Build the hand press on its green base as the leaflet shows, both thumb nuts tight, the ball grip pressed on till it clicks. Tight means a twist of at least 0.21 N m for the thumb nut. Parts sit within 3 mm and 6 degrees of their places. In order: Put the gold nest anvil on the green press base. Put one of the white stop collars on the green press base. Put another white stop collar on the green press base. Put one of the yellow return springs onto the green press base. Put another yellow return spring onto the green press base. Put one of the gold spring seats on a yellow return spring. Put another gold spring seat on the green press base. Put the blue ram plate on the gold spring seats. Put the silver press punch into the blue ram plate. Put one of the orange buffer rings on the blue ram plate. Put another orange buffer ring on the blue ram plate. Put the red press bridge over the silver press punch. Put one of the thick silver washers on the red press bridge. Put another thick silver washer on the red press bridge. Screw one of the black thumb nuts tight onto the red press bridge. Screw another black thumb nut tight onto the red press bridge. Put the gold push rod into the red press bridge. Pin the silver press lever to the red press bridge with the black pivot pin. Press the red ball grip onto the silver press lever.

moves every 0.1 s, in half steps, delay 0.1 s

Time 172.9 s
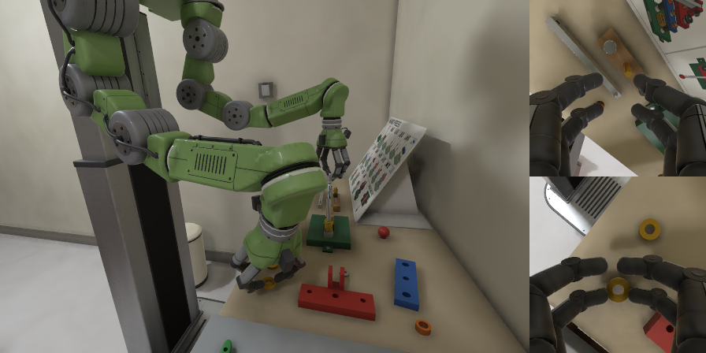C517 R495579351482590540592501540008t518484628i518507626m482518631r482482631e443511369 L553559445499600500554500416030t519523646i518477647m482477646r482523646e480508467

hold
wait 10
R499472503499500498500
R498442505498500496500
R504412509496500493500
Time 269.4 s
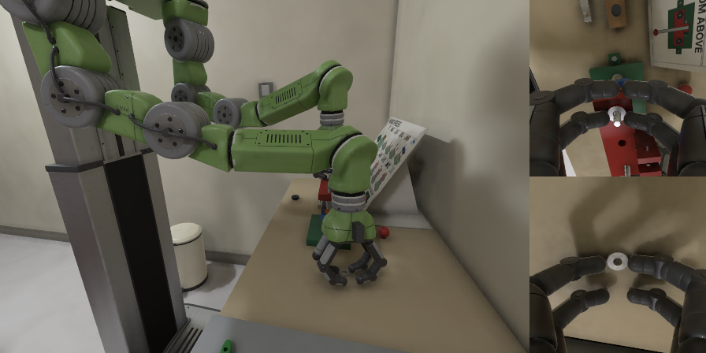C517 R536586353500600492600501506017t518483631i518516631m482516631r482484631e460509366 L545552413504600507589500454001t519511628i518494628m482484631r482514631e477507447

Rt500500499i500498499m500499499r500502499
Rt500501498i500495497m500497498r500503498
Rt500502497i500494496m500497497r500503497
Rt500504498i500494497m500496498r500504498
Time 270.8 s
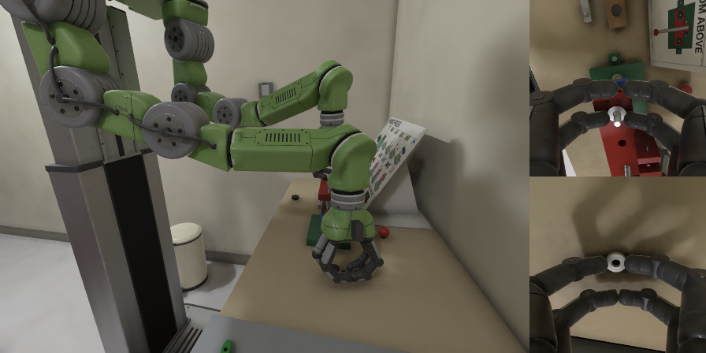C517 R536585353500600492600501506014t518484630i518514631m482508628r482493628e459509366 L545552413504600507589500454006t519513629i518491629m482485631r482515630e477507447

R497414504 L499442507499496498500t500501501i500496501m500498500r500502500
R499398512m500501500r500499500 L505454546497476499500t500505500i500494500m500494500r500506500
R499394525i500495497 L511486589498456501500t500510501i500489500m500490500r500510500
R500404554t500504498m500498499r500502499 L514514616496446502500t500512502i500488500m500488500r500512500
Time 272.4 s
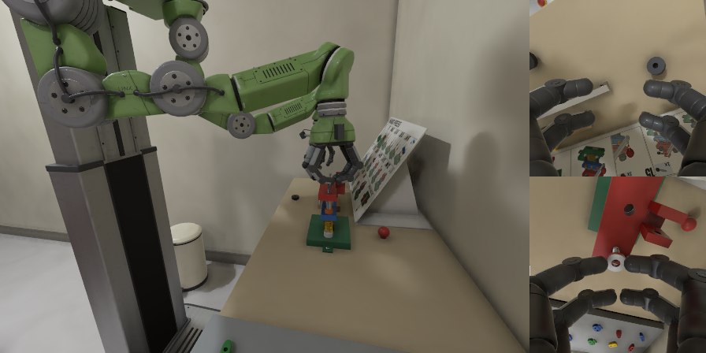C517 R536547383500600492600501506014t518484631i518514631m482509629r482491629e460492378 L554565490499600500561501579045t519531631i518470631m482469631r482530631e481517474

L508534552501470497500
L503522523
L501506506501496497500
hold
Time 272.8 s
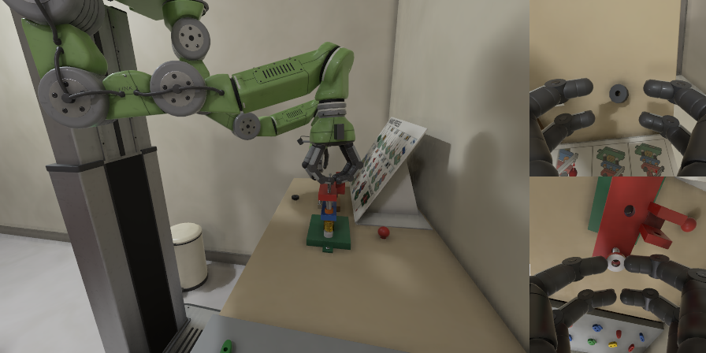C517 R536547384500600492600501506014t518484631i518514631m482510629r482491629e460492378 L556571500500600499546501589045t519531631i518470631m482469631r482530631e482518477

L496496497502500499500
L496498497
hold
hold
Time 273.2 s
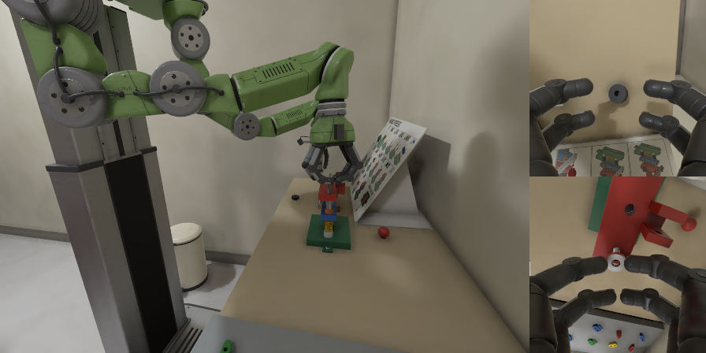C517 R536547383500600492600501506014t518484631i518514631m482510629r482491629e460492378 L556571500501600500546500589045t519531631i518470631m482469631r482530631e482518476

hold
R496498497 L498498496
hold
hold
hold
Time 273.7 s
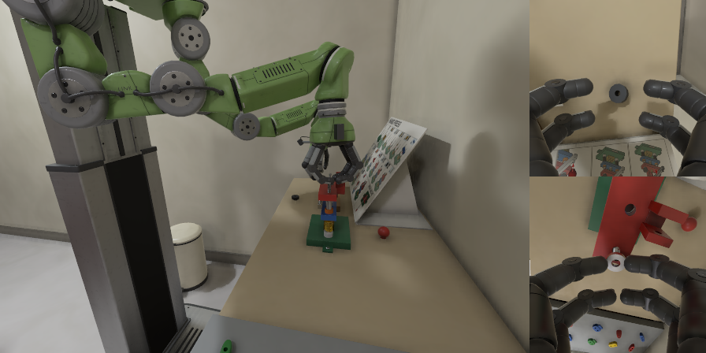C517 R536547383500600492600501506014t518484631i518514631m482510629r482491629e460492378 L556571500501600500546500589045t519531631i518470631m482469631r482530631e482518476

R497500499 Lt500502502i500498502m500499502r500502502
Lt500509509i500489510m500489510r500511510
Lt500523515i500473516m500474516r500527516
Lt500537514i500468514m500468514r500532514
Lt500529507i500473506m500473506r500527506
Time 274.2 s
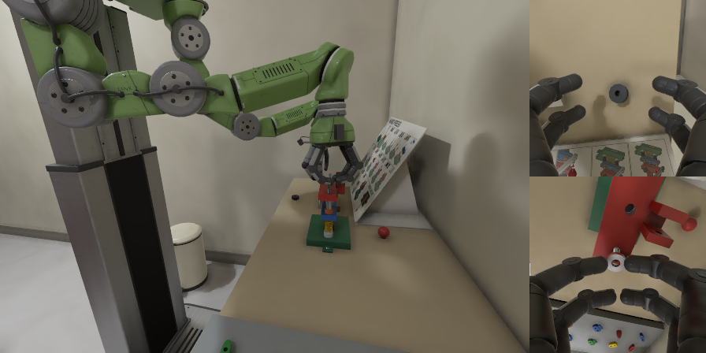C517 R536547383500600492600501506014t518484631i518514631m482510629r482491629e460492378 L556572500501600500546500589081t519547644i518451644m482451644r482549644e482518476

Lt500518500i500482500m500481500r500519500
Lt500508498r500510499
Lt500504499
Lm500499500
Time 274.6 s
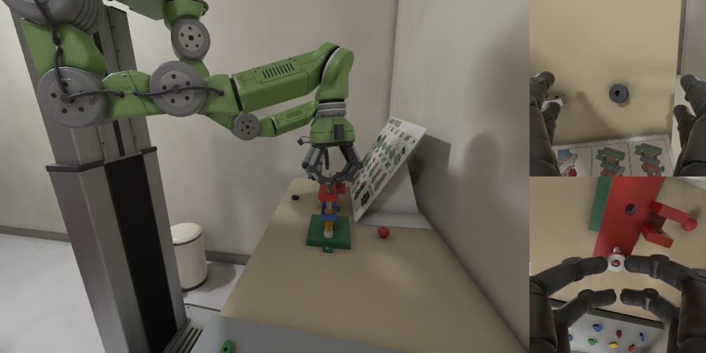C517 R536547383500600492600501506014t518484631i518514631m482510629r482491629e460492378 L556571500501600500546500589126t519573646i518427646m482426646r482574646e482518476

Lt500497500i500502500m500503500r500498500
R496502500 Lt500488500i500508500m500508500r500492500
R496508500 L497502499t500487500i500513500m500512500r500488500
R496518500 L497504499t500490500i500512500m500512500r500488500
R497524499 L497504499t500494500i500512500m500512500r500489500
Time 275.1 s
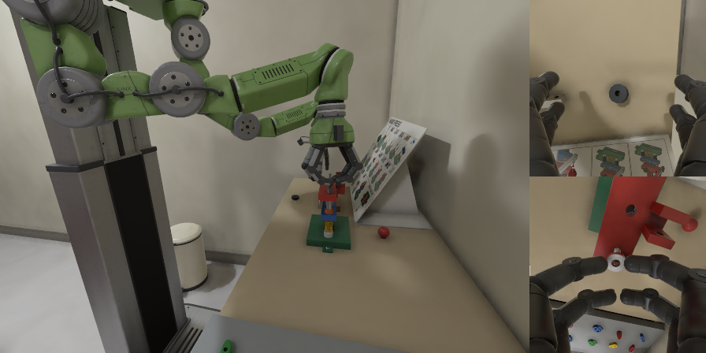C517 R536548384500600492600501506014t518484631i518514631m482510629r482491629e459492378 L556572500501600500546500589113t519563647i518435647m482434647r482566647e482518476

R496526500 L497502499t500496500i500512500m500512500r500488500
R496520500 L497502499t500496500i500512500m500512500r500488500
R495512498 L497502499t500495500i500512500m500512500r500488500
L497502499t500493500i500512500m500512500r500488500
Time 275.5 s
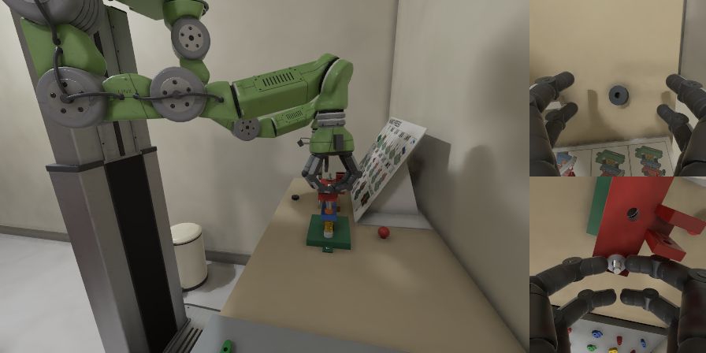C517 R536552384500600492600501506014t518484630i518514631m482510629r482491629e459494378 L556573500501600500546500589091t519556647i518449647m482449647r482552647e482519476

Ri500494497 Lt500492500i500512500m500512500r500488500
R496502500t500503500m500499500r500501500 Lt500491500i500512500m500512500r500488500
Rt500503499i500493496m500498499r500502499 Lt500491500i500512500m500512500r500488500
Ri500492496 Lt500491500i500505500m500510500r500489500
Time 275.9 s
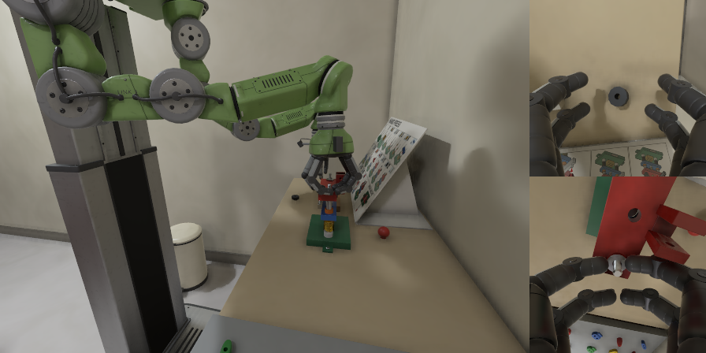C517 R536553384500600492600501506014t518485630i518515631m482509629r482491629e459495378 L556573500501600500546500589064t519546647i518465647m482465647r482536647e482519476

Rt500503499m500498499r500502499 Lt500490500i500505500m500505500r500495500
Lt500488500i500504500m500504500r500496500
Lt500492500i500501500m500501500r500499500
Lt500497499i500507498m500507498r500492498
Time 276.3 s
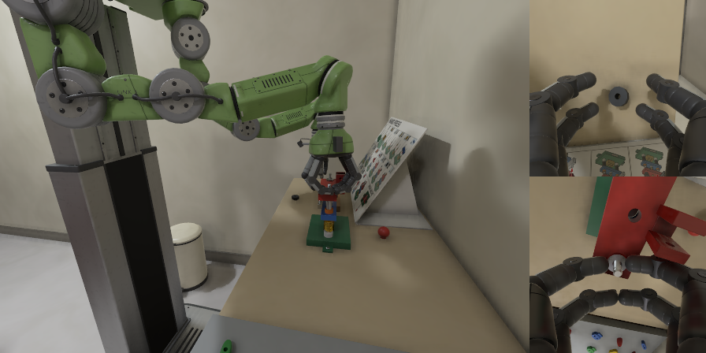C517 R536553384500600492600501506014t518485630i518515631m482508628r482493628e459495378 L556573500501600500546500589048t519534647i518471647m482472647r482529647e482519476

Lt500498500i500501500m500501500r500499500
L503510514t500498500i500502500m500502500r500498500
L507524532t500493499i500507499m500507499r500494499
L513524534t500497500i500499500m500498500r500502500
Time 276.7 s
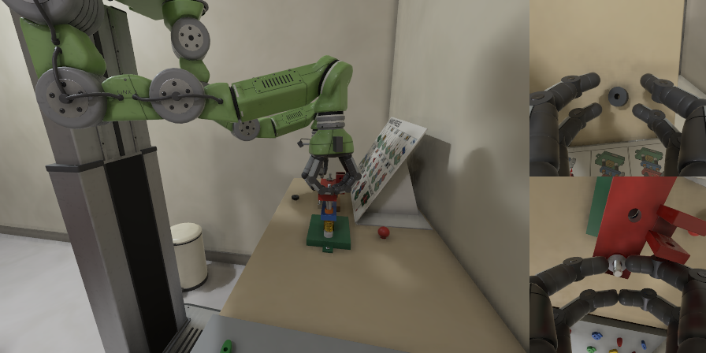C517 R536553384500600492600501505014t518485630i518515631m482508628r482493628e459495378 L556574501501600500546500589040t519530647i518474646m482475646r482525646e482519477

L514512520t500499500
L517498507m500495501
L514486497
L502482481
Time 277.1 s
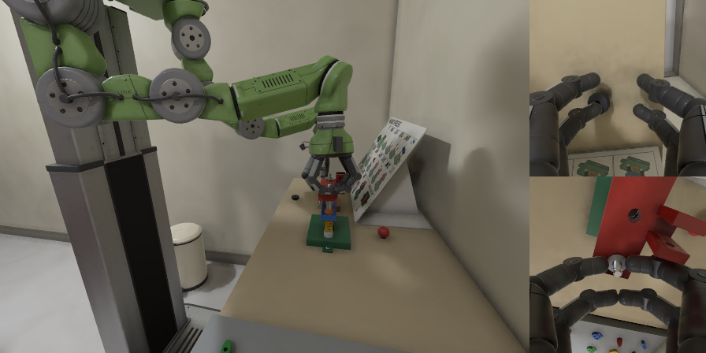C517 R536553384500600492600501506014t518485630i518515631m482508628r482493628e459495378 L559578506500600500546500589037t519527646i518474646m482474646r482526646e486518479

L486486462
L483492466
L491494482
hold
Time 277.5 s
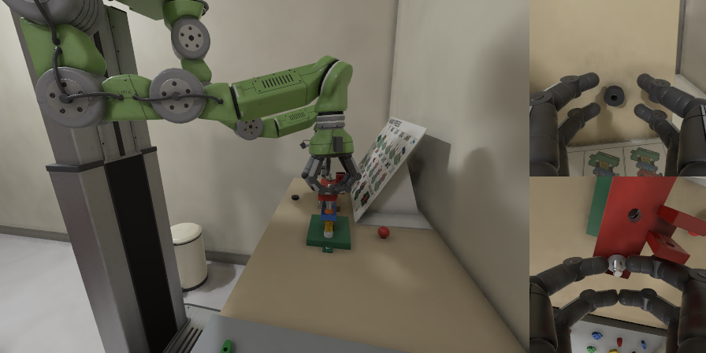C517 R536553384500600492600501506014t518485630i518515631m482508628r482493628e459495378 L558575500501600500546499589038t519527646i518473646m482473647r482527646e484519477

Ri500491495
L498500501
L497514499
L496532500
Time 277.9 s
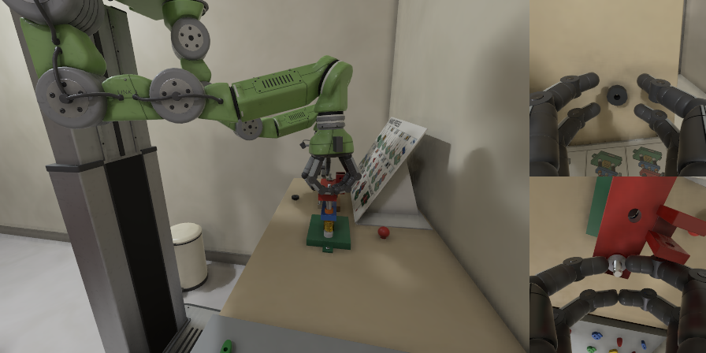C517 R536553384500600492600501506014t518485630i518515631m482508628r482493628e459495378 L559575500501600500546500589038t519527646i518473646m482473647r482527646e484518477

L493534499
L496524500
L497512499
Lt500499500i500501500m500502500r500499500
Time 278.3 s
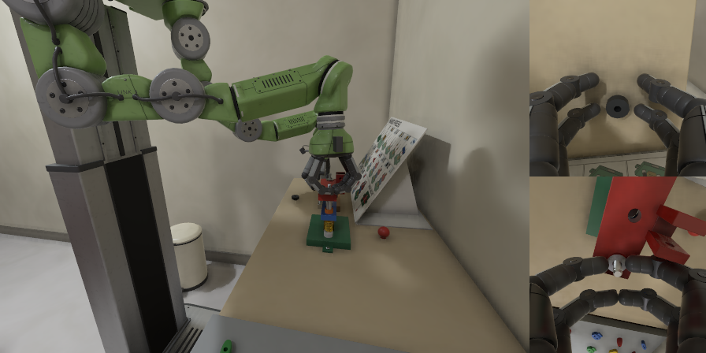C517 R536553384500600492600501506014t518485630i518515631m482508628r482493628e459495378 L558581500500600500546500589038t519527646i518473646m482473647r482527646e484520477

L496500497t500493500i500506500m500507500r500493500
L497500499t500489500i500511500m500512500r500489500
Lt500495500i500505500m500504500r500495500
Lt500496499i500506498m500507498r500494498
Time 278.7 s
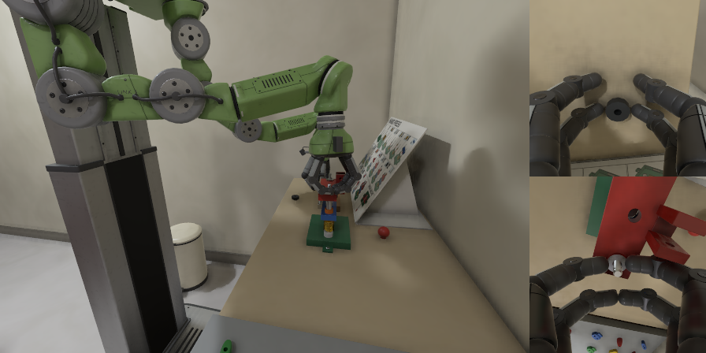C517 R536553384500600492600501506014t518485630i518515631m482508628r482493628e459495378 L558582500501600500546500589027t519521646i518478646m482479647r482522646e484520477

Lt500494498i500510497m500512496r500489496
Lt500490496i500514495m500517494r500484494
Lm500516494
Lt500496498
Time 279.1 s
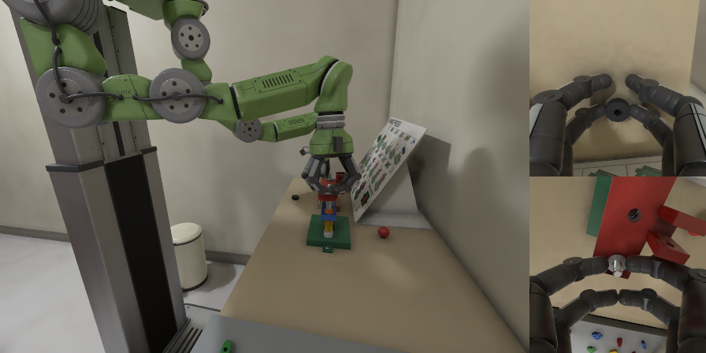C517 R536553384500600492600501506014t518485630i518515631m482508628r482493628e459495378 L558583500501600500546500589008t519513644i518489644m482482646r482519646e484520477

L497498499i500502499
Lt500501500
hold
hold
hold
Lt500499500
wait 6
Rt500502500 L497474495
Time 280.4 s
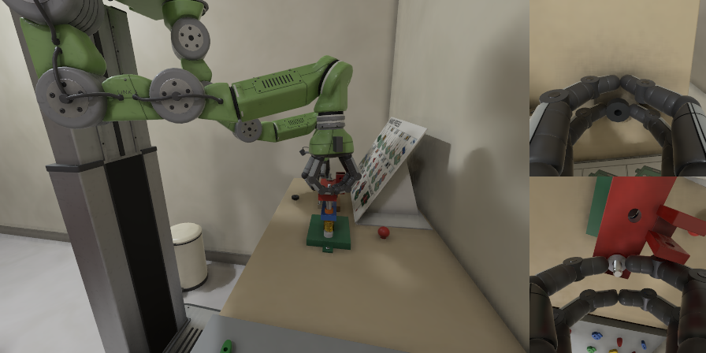C517 R536553384500600492600501506014t518485630i518515631m482508628r482493628e459495378 L558583500501600500546500589000t519509643i518494641m482482646r482519646e484520477

Rt500501500i500496498 L494450483
R496500500t500499500i500501500m500501500r500499500 L487440453
R496494497 L477448420
R498470496t500498500i500502500m500502500r500498500e504496500 L474452399
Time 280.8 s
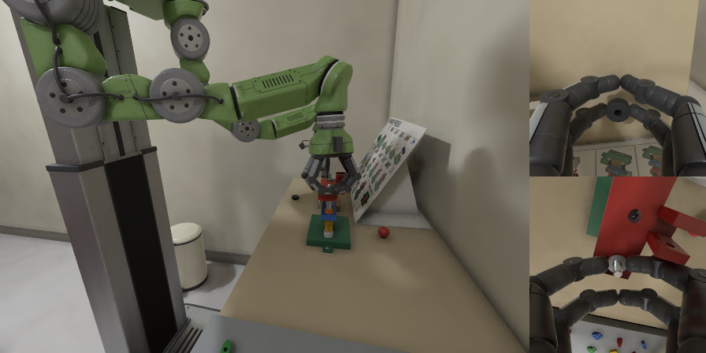C517 R536553384499600492600501506015t518484630i518515631m482508628r482492628e459495378 L557574494501600500546499589000t519509643i518494641m482482646r482519646e482520475

R497444495500496500500t500497500i500503500m500503500r500497500e504482500 L473454393e487498478
R490440480502474499500t500496500i500505500m500508501r500492501 L474454390
R479458463503450501500t500498500i500503500m500508502r500491502 L474454390
R470486450503432501500i500501500m500507502 L473450388
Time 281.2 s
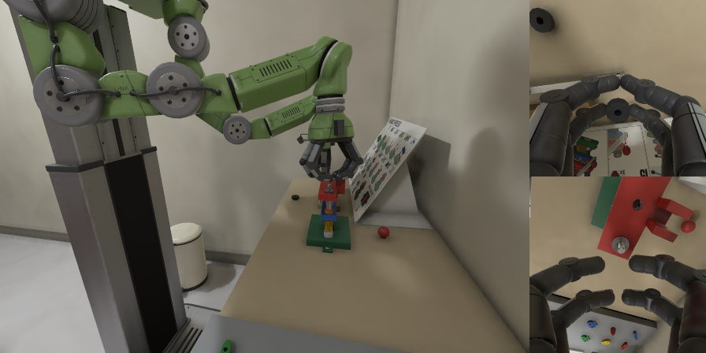C517 R535544381501600493598501518022t518481630i518519631m482513628r482487629e458492377 L552564473501600501546499589000t519509643i518494641m482482646r482519646e476520468

R469510446503424501500 L473450388
R467524443501422502500m500503501r500498501 L474454390
R468526445502420504500 L474456395
R467526447502420504500 L476456394
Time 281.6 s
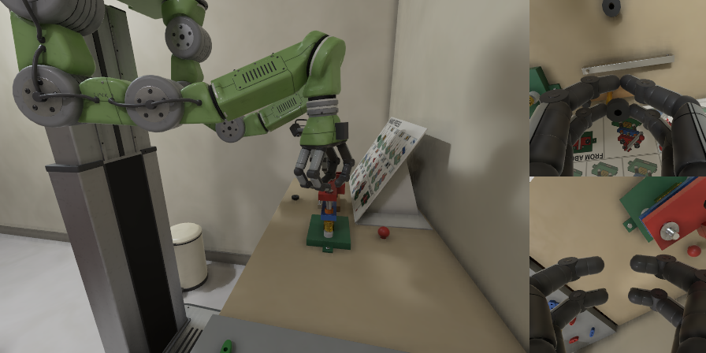C517 R529546370503600495576500566023t518481630i518519631m482518630r482482630e451498372 L547555450501600501545499589000t519509643i518494641m482482646r482519646e474517461

R468524449502420504500 L475454392
R467524447499420503500e480536483 L476452389
R469524446499422503500e485536483 L477452393
R468526445500420504500 L478454395
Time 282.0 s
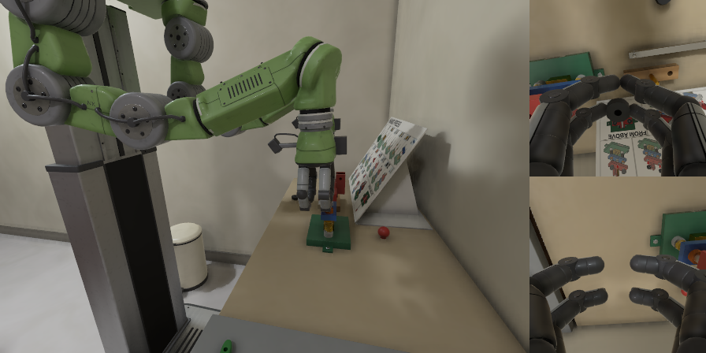C517 R522551360503600498528501596023t518481630i518519631m482519630r482482630e446504368 L542545428501600501545499589000t519509643i518494641m482482646r482519646e474512455

R469524446500420504500 L479460405
R469524448499420503500 L484490437
R469522448499424503500 L490516471
R473518455499432503500 L495520494
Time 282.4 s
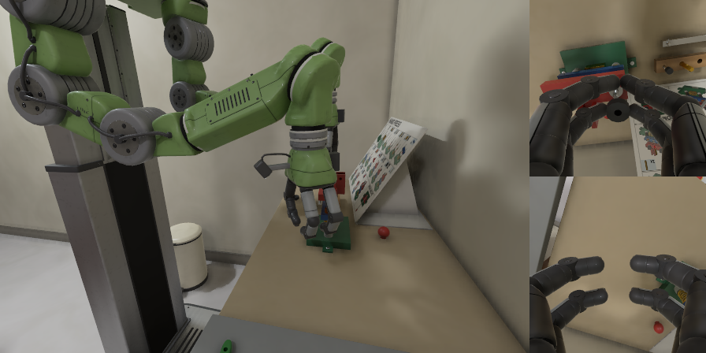C517 R515557347501600500466500594023t518481630i518519631m482519630r482482630e442512365 L538542411501600501546499589000t519509643i518494641m482482646r482519646e476507447

R478512466496444502500
R486506480498466501500
R492502493498488501500
R497500499 L498500501
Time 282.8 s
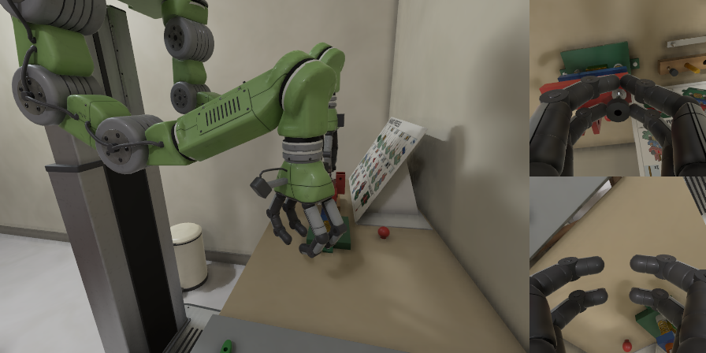C517 R512559342500600500442500581023t518481630i518519631m482519630r482482630e441514363 L538542411501600500546500589000t519509643i518494641m482482646r482519646e476508447

hold
hold
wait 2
R499498503 L496498502
L497498504
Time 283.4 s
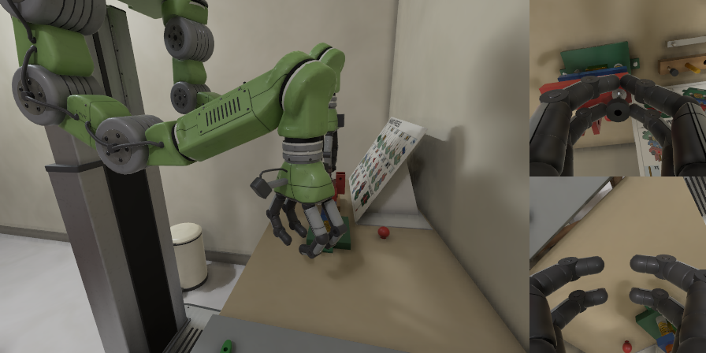C517 R512559342500600499442501582023t518481630i518519631m482519630r482482630e441514364 L538543411501600500546500589000t519509643i518494641m482482646r482519646e476508447

R499498503
hold
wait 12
L499504503
L497510504
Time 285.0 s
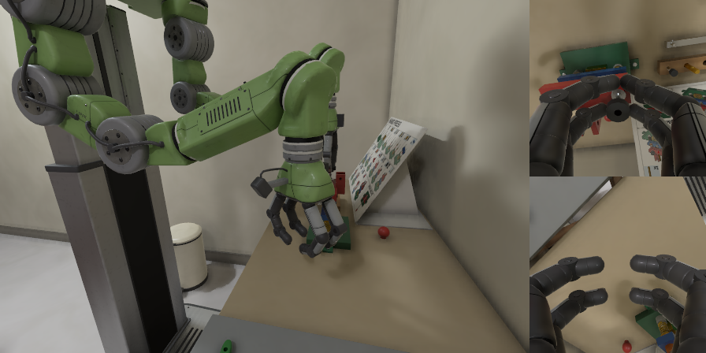C517 R513559342500600499442501582023t518481630i518519631m482519630r482482630e441514364 L538543412501600500546500589000t519509643i518494641m482482646r482519646e476508447

L497514504
L497514504e498506501
L499516503e498504501
L499514503500506500500e499502503
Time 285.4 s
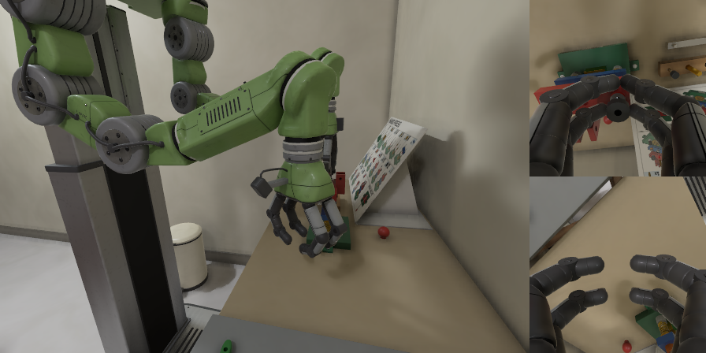C517 R513559342500600499442501582023t518481630i518519631m482519630r482482630e441514364 L538545412501600500546500589000t519509643i518494641m482482646r482519646e475509448

L501510506500534500500
L503504510500566500500
L506502513500586500500
L508502512500590500500
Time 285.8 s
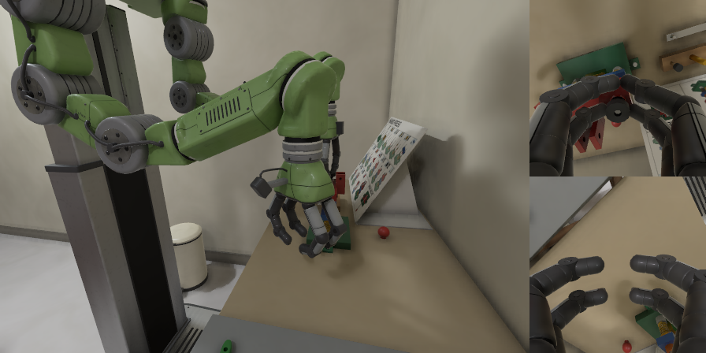C517 R512559342500600499442501582023t518481630i518519631m482519630r482482630e441513364 L539547413501600500565500576000t519509643i518494641m482482646r482519646e475509448

L509502509500590500500
L510502506500584500500
L504502504500554500500
hold
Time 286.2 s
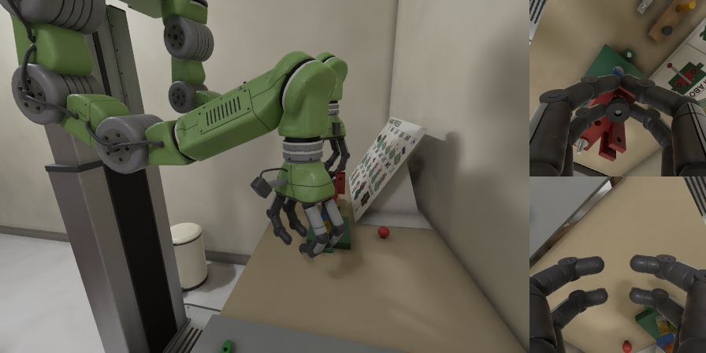C517 R513559342500600499442501582023t518481630i518519631m482519630r482482630e441513364 L542547414500600499598500519000t519509643i518494641m482482646r482519646e476505449

hold
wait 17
L498500501t500501500i500499500m500514495r500486495
Lt500505501i500494502m500508497r500492497
Lt500512503i500486505m500498500r500501500
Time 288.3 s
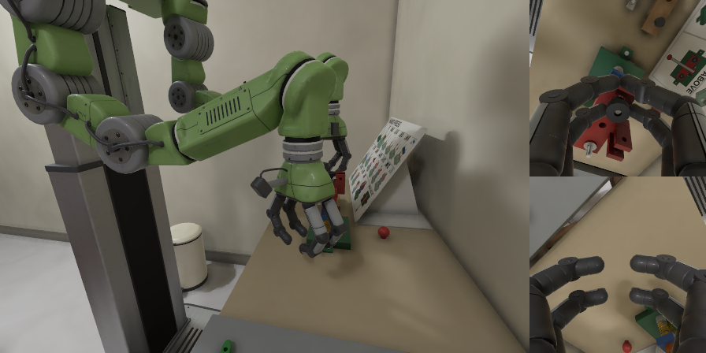C517 R513559342500600499442501582023t518481630i518519631m482519630r482482630e441513364 L542547414500600499599500516000t519510643i518494641m482482646r482519646e475505449

L501500502t500514504i500482505m500493501r500506501
L513498504m500493501r500506501
L525496510m500494501r500505501
L522494525r500502500
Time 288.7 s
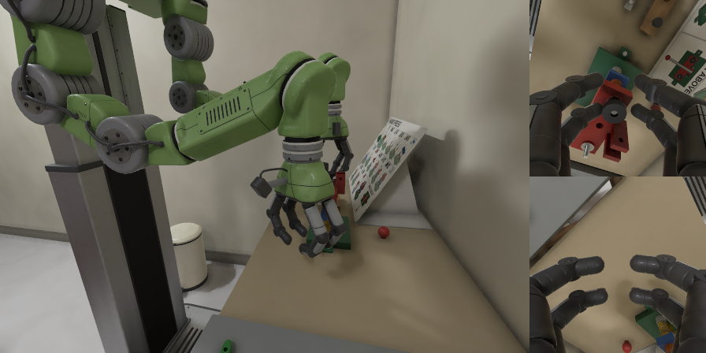C517 R513559342500600499442501582023t518481630i518519631m482519630r482482630e441513364 L544547415500600499599500516032t519524647i518476646m482471647r482525647e478505449

L504496538m500503499
L463500525m500508498
L433500500m500508498
L447500475m500503500
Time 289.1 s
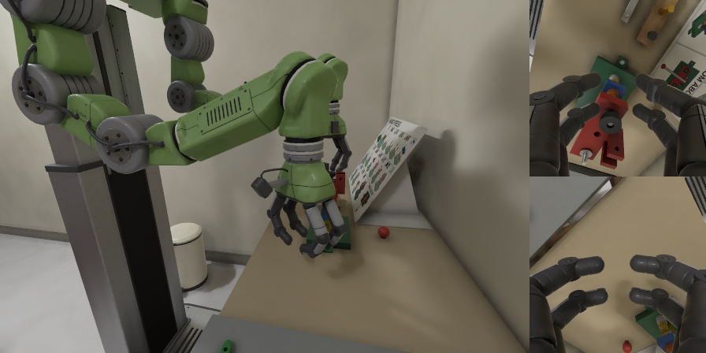C517 R513559342500600499442501582023t518481630i518519631m482519630r482482630e441513364 L541547419500600499599500516033t519525647i518475646m482474646r482525646e475505451

L486496462
L503498452m500499501r500499500
L507498447r500493499
L531500469r500488498
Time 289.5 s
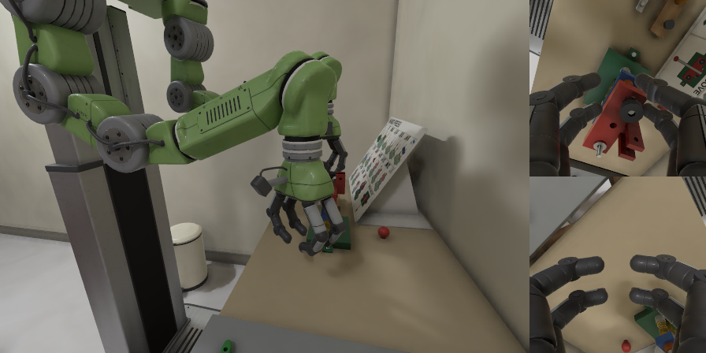C517 R513559343500600499442501582023t518481630i518519631m482519630r482482630e441513364 L538547412501600500599499517034t519525647i518475646m482475647r482535648e473506450

L557498498r500487498
L542496526r500496500
L510496542r500500501
L494500550r500502500
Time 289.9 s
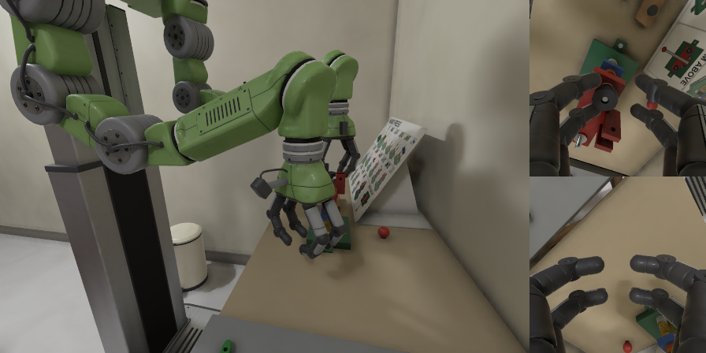C517 R513559342500600499443501582023t518481630i518519631m482519630r482482630e441513364 L546547413500600499599500516034t519525647i518475646m482470648r482523647e479504448

L491500549m500505499r500502500
L464500527m500509498
L439500499
L453500474m500502499
